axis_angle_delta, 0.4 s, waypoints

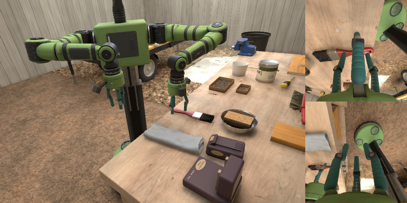R 418 -39 132, 0 0 -100, -15 -99 0, 43. L 389 230 50, 0 0 -100, -32 -95 0, 65. Camera 1127 65 529, -87 6 -50, 11 99 -8

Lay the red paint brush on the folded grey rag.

right position: -0.1 0.0 0.0
left position: -4.1 1.9 0.0; rotation: 0.00 -0.02 1.00 5.6
